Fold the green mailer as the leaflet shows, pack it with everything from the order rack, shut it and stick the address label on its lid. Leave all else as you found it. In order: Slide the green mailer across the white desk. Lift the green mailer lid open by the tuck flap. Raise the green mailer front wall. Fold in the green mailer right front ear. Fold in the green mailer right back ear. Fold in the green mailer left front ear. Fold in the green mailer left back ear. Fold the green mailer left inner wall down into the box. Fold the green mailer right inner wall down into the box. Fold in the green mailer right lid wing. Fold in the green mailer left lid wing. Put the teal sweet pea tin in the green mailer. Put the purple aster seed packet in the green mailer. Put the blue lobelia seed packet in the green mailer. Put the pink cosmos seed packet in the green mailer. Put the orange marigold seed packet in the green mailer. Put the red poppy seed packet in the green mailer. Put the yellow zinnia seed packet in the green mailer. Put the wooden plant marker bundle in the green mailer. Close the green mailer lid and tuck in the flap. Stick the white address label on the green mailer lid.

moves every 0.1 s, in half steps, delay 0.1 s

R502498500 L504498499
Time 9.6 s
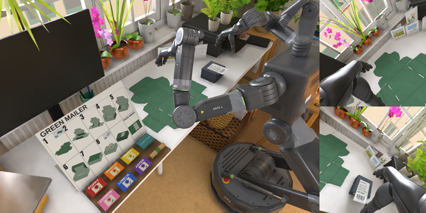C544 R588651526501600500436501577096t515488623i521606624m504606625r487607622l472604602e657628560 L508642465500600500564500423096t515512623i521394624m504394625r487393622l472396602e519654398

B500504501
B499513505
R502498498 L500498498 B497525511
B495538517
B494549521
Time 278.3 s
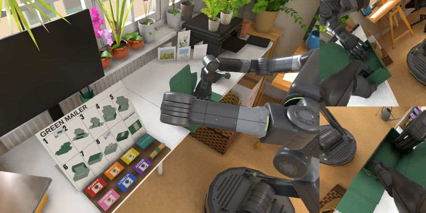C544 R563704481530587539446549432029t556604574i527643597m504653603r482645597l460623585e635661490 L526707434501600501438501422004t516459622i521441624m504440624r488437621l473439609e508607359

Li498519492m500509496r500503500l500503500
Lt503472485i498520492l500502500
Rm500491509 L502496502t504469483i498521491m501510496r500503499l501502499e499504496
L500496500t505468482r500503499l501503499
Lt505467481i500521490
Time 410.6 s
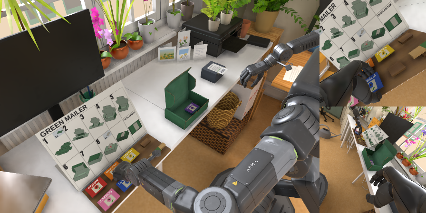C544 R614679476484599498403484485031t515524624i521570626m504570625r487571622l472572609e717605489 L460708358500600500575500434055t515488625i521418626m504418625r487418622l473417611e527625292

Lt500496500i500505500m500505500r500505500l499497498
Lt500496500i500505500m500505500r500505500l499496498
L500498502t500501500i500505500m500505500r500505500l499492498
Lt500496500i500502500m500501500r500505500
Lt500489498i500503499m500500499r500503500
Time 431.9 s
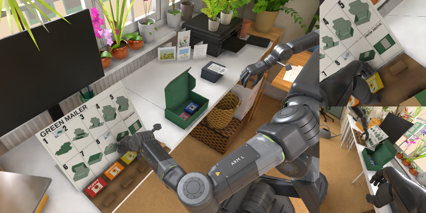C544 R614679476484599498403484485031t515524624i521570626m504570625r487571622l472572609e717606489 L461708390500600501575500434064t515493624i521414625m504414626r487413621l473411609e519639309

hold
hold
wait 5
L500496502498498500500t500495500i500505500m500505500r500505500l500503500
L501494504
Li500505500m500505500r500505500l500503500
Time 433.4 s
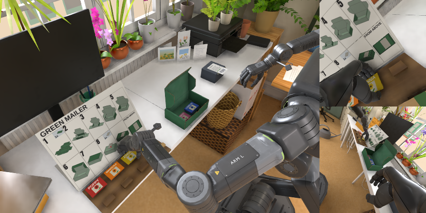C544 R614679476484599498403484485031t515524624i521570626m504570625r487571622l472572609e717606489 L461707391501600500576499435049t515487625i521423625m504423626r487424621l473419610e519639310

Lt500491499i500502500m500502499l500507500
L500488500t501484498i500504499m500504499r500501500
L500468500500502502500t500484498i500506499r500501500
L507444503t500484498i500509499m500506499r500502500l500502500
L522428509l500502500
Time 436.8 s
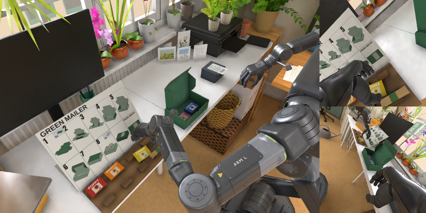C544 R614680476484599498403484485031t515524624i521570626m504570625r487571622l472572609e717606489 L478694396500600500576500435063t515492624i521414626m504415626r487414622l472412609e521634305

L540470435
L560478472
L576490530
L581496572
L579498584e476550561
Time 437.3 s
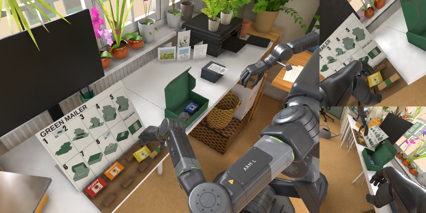C544 R615679476484599498403484485031t515524624i521570626m504570625r487571622l472572609e717606489 L491689392499600501576501435064t515493624i521414626m504414626r487413622l472412609e523631300

L577498585
L578500582
L578500580500500498500
L576500577
L553498560
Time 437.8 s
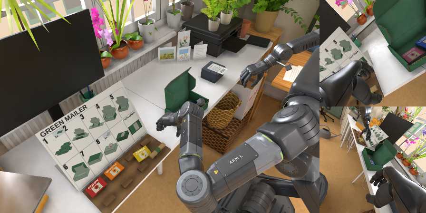C544 R614679476484599498403484485031t515524624i521570626m504570625r487571622l472572609e717606489 L508689409500600500576501435064t515493624i521414626m504414626r487413622l472412609e519642314

L521498531
L472500488
L435504452e502460441
L409502430
L407500428
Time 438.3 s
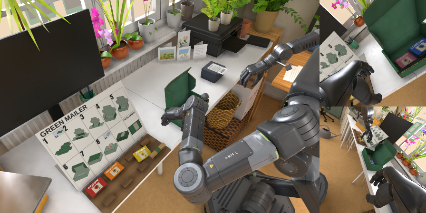C544 R615680476484599497403483485031t515524624i521570626m504570625r487571622l472572609e717605489 L509689414500600500576500435064t515493624i521414626m504414626r487413622l472412609e518645319

L408500432
L408502434
L408502432
L410504432
L410506434
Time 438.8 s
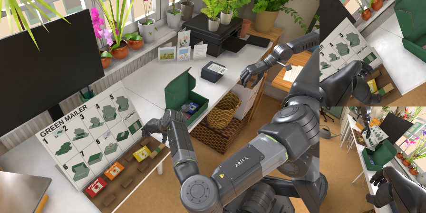C544 R614679476484599498403484485031t515524624i521570626m504570625r487571622l472572609e717605489 L486690396500600500576500435064t515493624i521414626m504414626r487413622l472412609e521632302

L409508438
L405508441
L405508441
L403512443
L408518448
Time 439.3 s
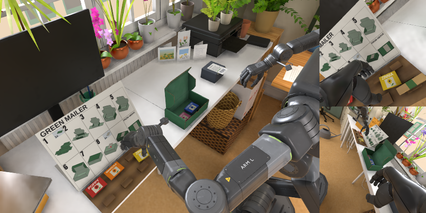C544 R614679476484599498403484485031t515524624i521570626m504570625r487571622l472572609e717605489 L464692381500600500576500435064t515493624i521414626m504414626r487413622l472412609e522629300

L412530456
L423540464
L448550478e489522530
L472552490
L489546498
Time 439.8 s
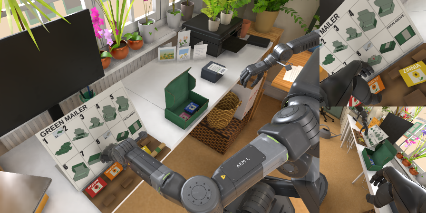C544 R614679476484599498403484485031t515524624i521570626m504570625r487571622l472572609e717605489 L446701372501600500576500435064t515493624i521414626m504414626r487413622l472412609e520634306

L500536498
L502520500
L502508500
hold
hold
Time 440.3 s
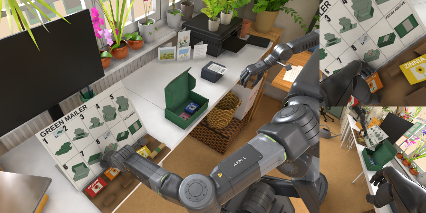C544 R614679476484599498403484485031t515524624i521570626m504570625r487571622l472572609e717605489 L446707372500600500576500435064t515493624i521414626m504414626r487413622l472412609e520636307

hold
L498502502
L499506504t500497500i500502500m500503500r500503500l500504500
Lt500495500i500504500m500505500r500505500l500506500
Lt500495500i500504500m500505500r500505500l500506500
Lt500495500i500504500m500505500r500505500l500506500
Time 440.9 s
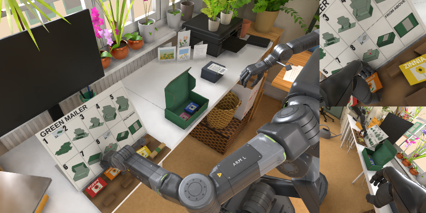C544 R614679476484599498403484485031t515524624i521570626m504570625r487571622l472572609e717605489 L445708372500600500576500435056t515489624i521417626m504418626r487417622l472418609e520637308

Lt500496500i500505500m500505500r500505500l500506500
Lt500496500i500505500m500506500r500505500l500506500
Lt500496500i500505500m500506500r500505500l500506500
Lt500501500i500505500m500500499r500505500l500506500
Lt500499500i500501500m500501500r500506500l500502500
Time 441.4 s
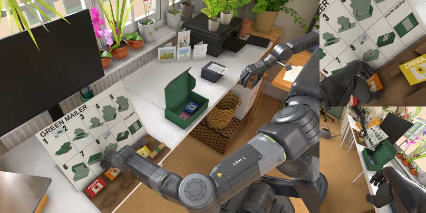C544 R614679476484599498403484485031t515524624i521570626m504570625r487571622l472572609e717605489 L445708372500600500576500435049t515487625i521423626m504424626r487424622l472428609e520637308

Lt500493499i500502499m501502499r500501500
Lt500486498i500504499m501504499r500501500
Lt500482498i500507499m500505499
Lt500484498
Li500508499m500506499r501503499
hold
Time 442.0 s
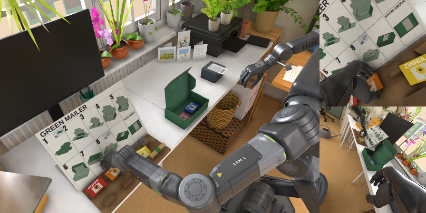C544 R614679476484599498403484485031t515524624i521570626m504570625r487571622l472572609e717605489 L445708372500600500576500435047t516485624i521423625m504424625r487425622l472428609e520637308

hold
L498478502r500502500
L500456502
L511432506
L530426511
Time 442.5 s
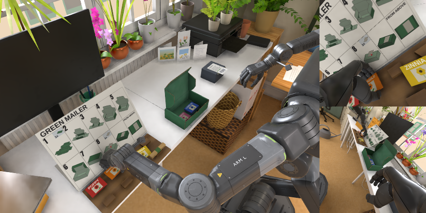C544 R614679476484599498403484485031t515524624i521570626m504570625r487571622l472572609e717605489 L445704373500600500576500435046t516485624i521424625m504424625r487425622l472428609e520634306

L560432522
L586446532
L602466542
L604478552
L603490558
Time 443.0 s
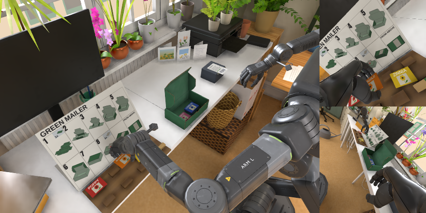C544 R614679476484599498403484485031t515524624i521570626m504570625r487571622l472572609e717605489 L460691378499600500576501435046t516485624i521424625m504424625r487425622l472428609e523628299

L599494561
L597496561
L598496563500502498500t498485498e489518522
L598496567
L594494568
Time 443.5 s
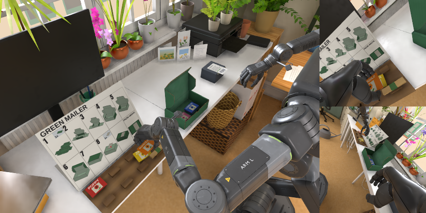C544 R614679476484599498403484485031t515524624i521570626m504570625r487571622l472572609e717605489 L484690392500600500576500435046t516485624i521424625m504424625r487425622l472428609e522630300

L591494572
L587498573500502500500
L586498577
L584498577e485550583
L582496582
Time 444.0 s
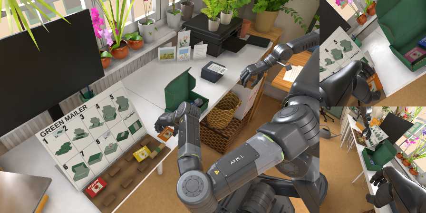C544 R614679476484599498403484485031t515524624i521570626m504570625r487571622l472572609e717605489 L507689411500600500575500434047t515485624i521424625m504424625r487425622l472428609e518643317

L577496585
L573498587500502498500t501484498r501503499
L569500588e504538611
L567504588
L562508593
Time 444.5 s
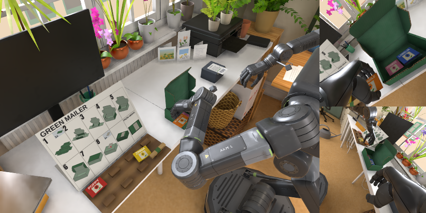C544 R614679476484599498403484485031t515524624i521570626m504570625r487571622l472572609e717605489 L524688429501600500574500433046t515485624i521424625m504424625r488425622l472428609e518652338

L532518594
L501530593
L478552577e517512556
L476572551
L482578525502500502500
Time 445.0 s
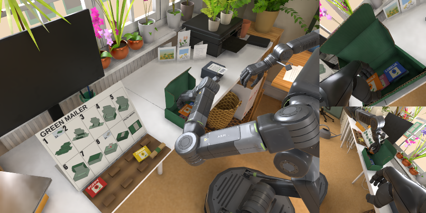C544 R615680477484599498403484485031t515524624i521570626m504570625r487571622l472572609e717606489 L529696452501600500574499433046t515485624i521424625m504424625r488425622l472428609e523658361

L491570508
L498554500
L500542498
L500524498
hold
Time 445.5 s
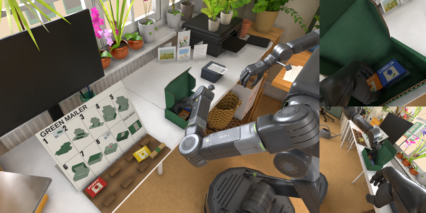C544 R614679476484599498403484485031t515524624i521570626m504570625r487571622l472572609e717606489 L528709454500600500574500433046t515485624i521424625m504424625r488425622l472428609e526662361

hold
hold
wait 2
Lt500492499i500504499m500503499r500501500
Lt500501500i500501500m500501500r500501500
Li500499500m500499500r500499500l500499500
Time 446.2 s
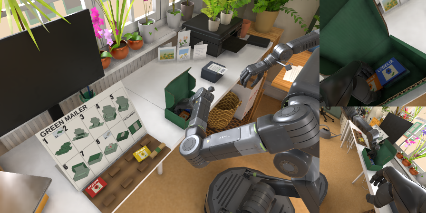C544 R615680476484599497403484485031t515524624i521570626m504570625r487571622l472572609e717606489 L528711454500600501574500433047t516486624i521424625m504424625r488425622l472428609e527663360

Lt500501500i500498500m500498500r500498500l500498500
Lt500501500i500497500m500497500r500497500l500497500
Lt500502500i500497500m500497500r500497500l500496500
Lt500503500i500496500m500495500r500494500l500493500
Lt500502500l500490500
